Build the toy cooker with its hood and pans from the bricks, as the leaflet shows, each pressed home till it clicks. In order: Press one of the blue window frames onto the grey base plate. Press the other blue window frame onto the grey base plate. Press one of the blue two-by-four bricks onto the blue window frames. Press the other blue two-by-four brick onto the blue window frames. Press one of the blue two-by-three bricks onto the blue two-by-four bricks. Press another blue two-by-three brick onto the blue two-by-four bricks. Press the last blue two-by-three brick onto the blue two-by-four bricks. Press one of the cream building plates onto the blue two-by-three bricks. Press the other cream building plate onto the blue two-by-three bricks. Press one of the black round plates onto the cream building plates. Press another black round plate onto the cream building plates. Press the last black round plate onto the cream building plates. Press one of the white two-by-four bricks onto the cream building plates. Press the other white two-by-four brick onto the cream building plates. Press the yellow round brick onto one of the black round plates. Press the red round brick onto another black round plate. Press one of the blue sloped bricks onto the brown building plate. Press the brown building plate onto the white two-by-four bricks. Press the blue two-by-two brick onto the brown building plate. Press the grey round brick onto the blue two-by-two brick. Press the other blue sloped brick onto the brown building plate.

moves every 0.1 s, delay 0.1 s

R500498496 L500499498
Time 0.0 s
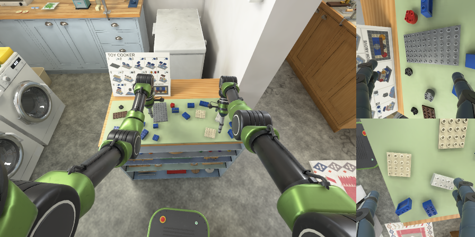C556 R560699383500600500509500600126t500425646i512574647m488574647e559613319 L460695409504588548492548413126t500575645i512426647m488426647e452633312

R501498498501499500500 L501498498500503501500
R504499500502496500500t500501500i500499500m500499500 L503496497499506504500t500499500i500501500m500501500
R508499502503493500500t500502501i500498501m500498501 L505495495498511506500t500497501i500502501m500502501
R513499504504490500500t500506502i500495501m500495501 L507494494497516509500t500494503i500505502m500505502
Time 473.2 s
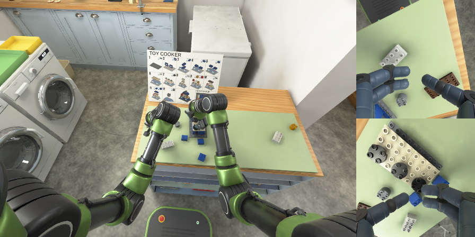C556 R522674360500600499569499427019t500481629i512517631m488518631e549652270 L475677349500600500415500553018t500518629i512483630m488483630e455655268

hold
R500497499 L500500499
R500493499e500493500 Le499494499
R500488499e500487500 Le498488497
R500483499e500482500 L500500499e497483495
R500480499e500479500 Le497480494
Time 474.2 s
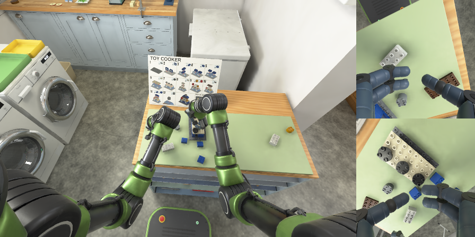C556 R522674361500600499569499427019t500481629i512517631m488518631e550652270 L475686349500600500415500553018t500518629i512483630m488483630e454656265

R500485499
R500489499e500490501 L500499499e499490499
hold
R500497499
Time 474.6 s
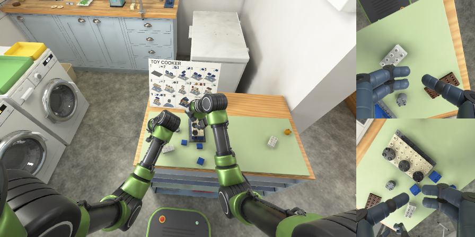C556 R522674361500600499569499427019t500481629i512517631m488518631e549652270 L475691349500600500415500553018t500518629i512483630m488483630e453656264

hold
hold
hold
R509499498500502500500 L501499498
R521500498500503500500 L502500497
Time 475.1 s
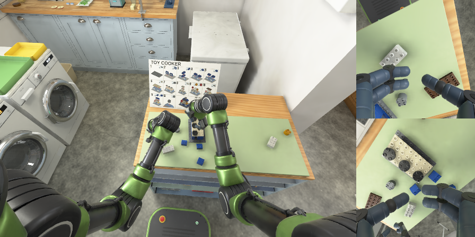C556 R522674360500600499569499427019t500481629i512517631m488518631e550652270 L475692349500600500415500553018t500518629i512483630m488483630e453656263

R537503495500506500500 L504500495500499500500
R549505493501507500500 L506501494
R555506493501508500500 L507501494500498500500
R556505494500509500500 L507502495
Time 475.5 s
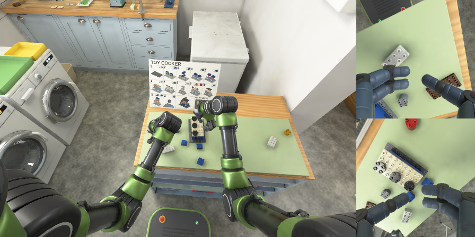C556 R536675359500600500563500422019t500481629i512517631m488518631e554654266 L477692347500600500414500552018t500518629i512483630m488483630e453656263

R555506495500509500500 L506502495
R555507495500509499500 L506503494500499499500
R555508496500509499500 L506503494
R555508496500509499500 L506504494500498500500
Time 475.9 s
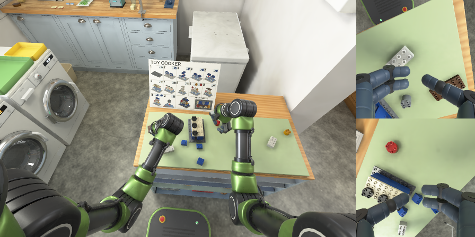C556 R555678358500600500554500416019t500481629i512518631m488518631e558654263 L479693346500600500414500551018t500518629i512483630m488483630e453656262

R555508495500509499500 L506503494
R556508495500509499500 L506503495
R557509494500509499500 L505503495500499500500
R558510494500509500500 L504504495
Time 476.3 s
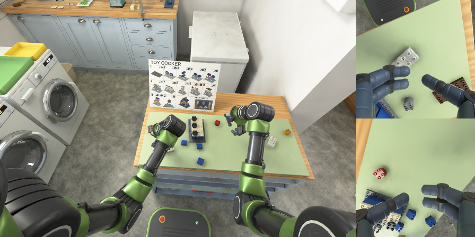C556 R571680357500600500546500411019t500481629i512518631m488518631e561654262 L481695344500600500413500549018t500518629i512483630m488483630e453656262

R556512494500509500500 L504505495500499499500
R555513494500509499500 L504505495
R553514494500509499500 L504505496500499500500
R552515495500508499500 L504505496500499500500
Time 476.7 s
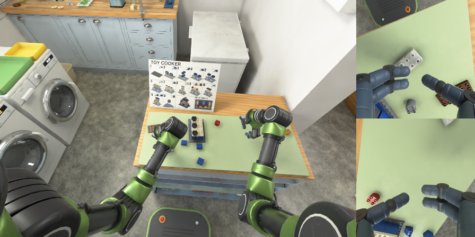C556 R593685355499600499536500407019t500481629i512518631m488518631e566654263 L482697343501600500412501548018t500518629i512483630m488483630e453656261

R551516495500508499500 L504505496500499500500
R551517495500509499500 L503505496
R552517495501509499500 L503506496500499500500
R553516496501509499500 L503506496
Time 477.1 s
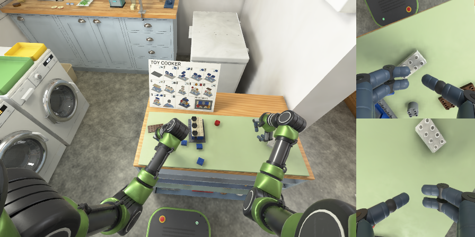C556 R610691354500600499526500403019t500481629i512518631m488518631e571653264 L483699342500600500412500547018t500518629i512483630m488483630e453656261

R553519497501508499500 L503506496
R551522497500508500500 L502507497500499500500
R543521497500507500500 L502506498
R533517497500505499500 L502505499
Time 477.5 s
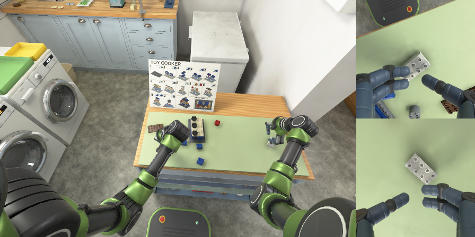C556 R626698353499600500518500402019t500481629i512518631m488518631e576651267 L484701341500600500412500547018t500518629i512483630m488483630e453656261

R519511497
hold
hold
hold
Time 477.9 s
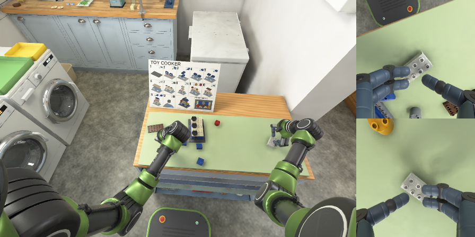C556 R632702352500600500515500401019t500481629i512518631m488518631e580649269 L485702341500600500411500546018t500518629i512483630m488483630e453656261

R499499499
L499500499
hold
hold
R498498499
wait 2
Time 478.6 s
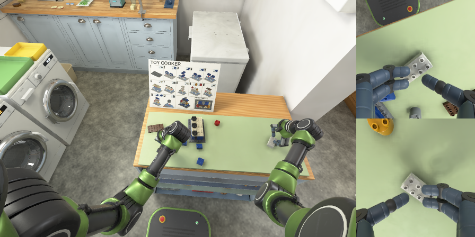C556 R632701352500600500515500401019t500481629i512518631m488518631e580649268 L485702341500600500411500546018t500518629i512483630m488483630e453656261

hold
R498500499 L497492500
R497501499500501500500 L494485502
R496502498 L485480508500501499500
R496503498 L476480514
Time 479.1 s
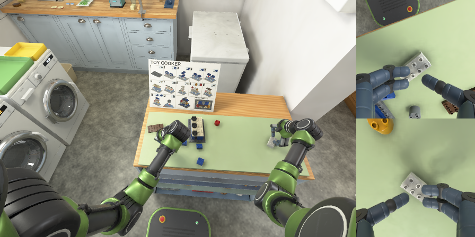C556 R632702352500600500515500401019t500481629i512518631m488518631e579650268 L484700341500600500411500546018t500518629i512483630m488483630e453656261

R497503498500500500500 L464484522500502500500
R497503498 L455487529500503500500
R498503498 L448490534500504500500
R498503498 L445492536501504500500
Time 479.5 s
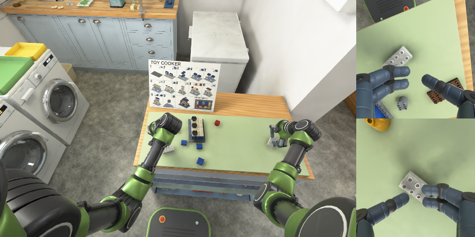C556 R631703352500600500514500401019t500481629i512518631m488518631e579650268 L475694348501600499412501548018t500518629i512483630m488483631e452656263

R499502498 L443495537501504501500
R499502498 L443498538501504501500
R499502499 L445500539501504501500
L449500539501504500500
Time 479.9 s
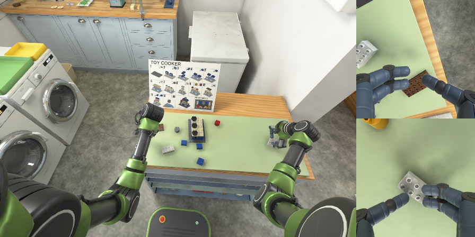C556 R631704351500600500514500401019t500481629i512518631m488518631e579650267 L454692362501600499415501553018t500518629i512483630m488483630e450655272

R499501500 L455499535501503500500
L462499528501503500500
L472499520
L481499513
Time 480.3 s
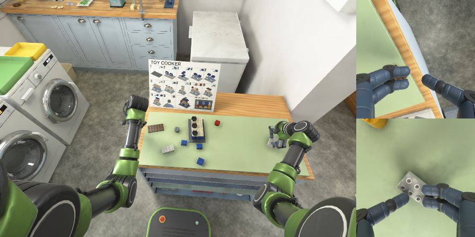C556 R631705352500600500514500401019t500481629i512518630m488517630e579650267 L441692373501600499417502556018t500518629i512483630m488483630e448653278

L489499506500501501500
hold
hold
hold
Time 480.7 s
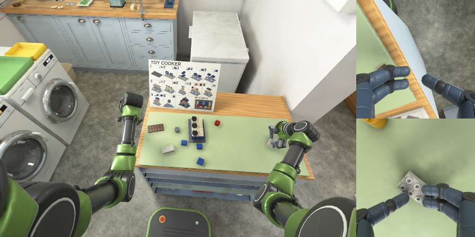C556 R631705352500600500514500401019t500481629i512517630m488517630e579650267 L436692376501600499418501557018t500518629i512483630m488483630e447652281

Rm500500501
hold
R500500499i500500501
R500501499
R501501499m500501501
hold
hold
Ri500500499
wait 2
Rt500505500i500495500m500496500
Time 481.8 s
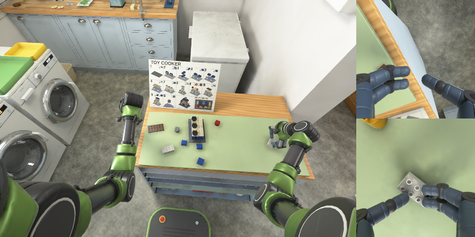C556 R632705352500600499514499401019t500481629i512517630m488517630e579650268 L436692376501600499418501557018t500518629i512483630m488483630e447652281

Rm500495500
Rt500505500i500495500
Rt500501500i500499500m500500501
R499500500t500502498i500498499m500499499
Rt500503497i500497498m500498498
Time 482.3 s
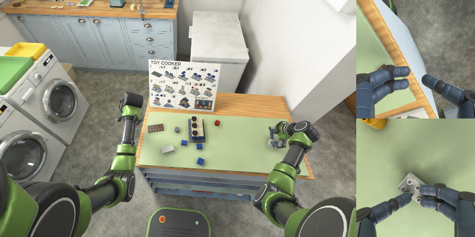C556 R632705352500600500514500401012t500486629i512514631m488514631e579650268 L436692376500600499418501557018t500518629i512483630m488483630e447652281

Rt500503498
Rt500503499m500497499
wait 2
R499499499
R499497499
R499494499
R500492499
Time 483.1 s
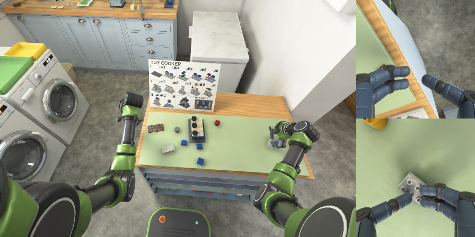C556 R631705352500600500514500401011t500486629i512514631m488514631e579650268 L436692376500600499418501557018t500518629i512483630m488483630e447652281

hold
hold
hold
hold
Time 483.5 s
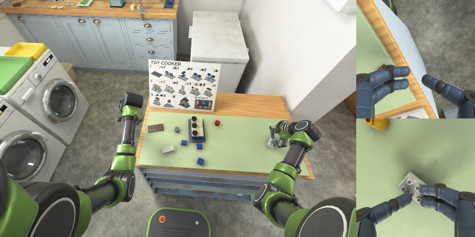C556 R632703352500600500514500401011t500486629i512514631m488514631e579650267 L436692376500600499418501557018t500518629i512483630m488483630e447652281

R491495501500498500500
R481491503500497500500
R466485505500494500500
R456482507500493500500
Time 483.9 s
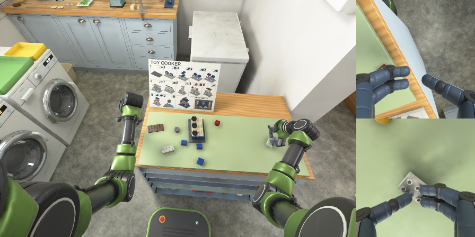C556 R628702352500600500516500401011t500486629i512514631m488514631e578650267 L436692376500600499418501557018t500518629i512483630m488483630e447652281

R448482508500491501500
R445483509500491501500
R444484508500490501500
R444483507500490501500
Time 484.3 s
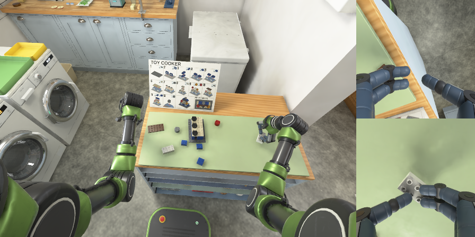C556 R611696355500600500526500403011t500486629i512514631m488514631e572652266 L436692376500600499418501557018t500518629i512483630m488483630e447652281

R445483508500490501500
R445485509500490501500
R445485511500490501500
R445485511500490501500
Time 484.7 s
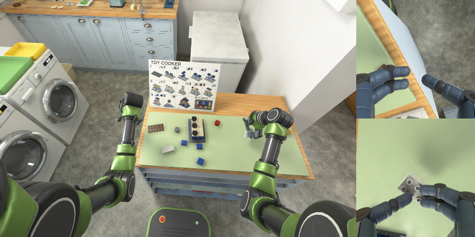C556 R591690359499600499539500408011t500486629i512514631m488514631e566653265 L436692376500600499418501557018t500518629i512483630m488483630e447652281

R445485511500490501500
R445487511500490501500
R445490511501490501500
R445493510501490501500
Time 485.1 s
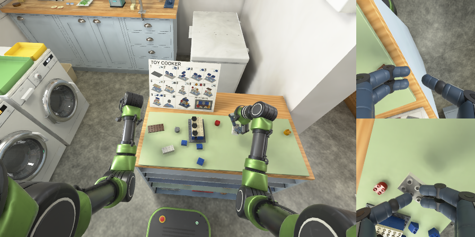C556 R575686363499600499548500412011t500486629i512514631m488514631e563653266 L436692376500600499418501557018t500518629i512483630m488483630e447652281

R445496509500490501500
R444498508500490500500
R444501509500490500500
R445503510501490501500
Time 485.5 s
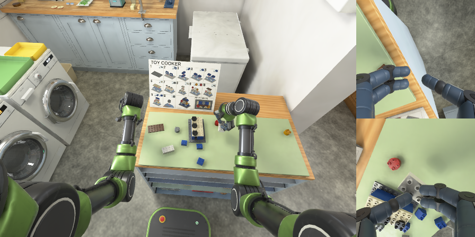C556 R554685367499600499559500419011t500486629i512514631m488514631e558652269 L436692376500600499418501557018t500518629i512483630m488483630e447652281

R446505511501490501500
R448507512500491501500
R455508509500492501500
R464507506500494501500
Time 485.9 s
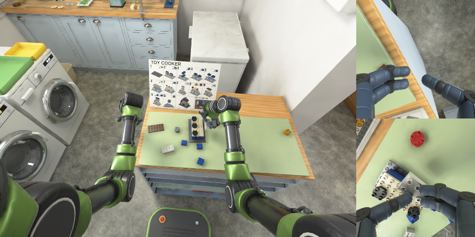C556 R538687370499600499567500425011t500486629i512514631m488514631e555651273 L436692376500600499418501557018t500518629i512483630m488483630e447652281

R478504503
hold
Ri500498500m500497498
hold
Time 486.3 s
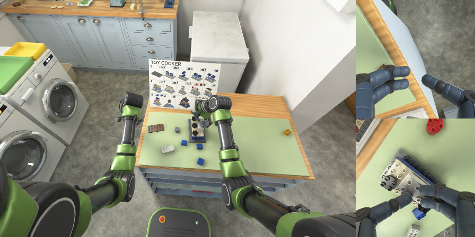C556 R531689372498600499570500428011t500486629i512514631m488514631e552650275 L436692376501600499418501557018t500518629i512483630m488483630e447652281

hold
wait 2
R501500499
hold
hold
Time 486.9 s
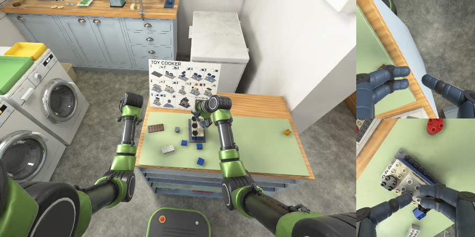C556 R531689372498600499569501428011t500486629i512514631m488514631e552650275 L436692376501600499418501557018t500518629i512483630m488483630e447652281

R501501499502499498500
R501502499503498497500
R501503498
R501504498
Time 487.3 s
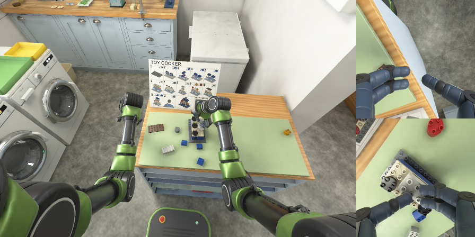C556 R531690372500600501570501429011t500486629i512514631m488514631e552651274 L436692376501600499418501557018t500518629i512483630m488483630e447652281

R502504499
hold
hold
R501500499
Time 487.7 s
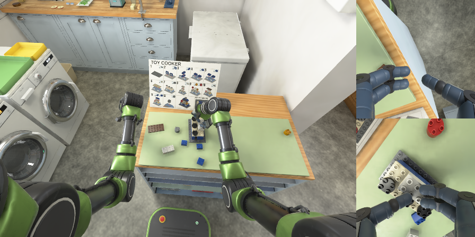C556 R531691372501600502571501429011t500486629i512514631m488514631e552651274 L436692376501600499418501557018t500518629i512483630m488483630e447652281

R500500499
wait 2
R500499499
hold
R499499499
R498499499
R498499499
hold
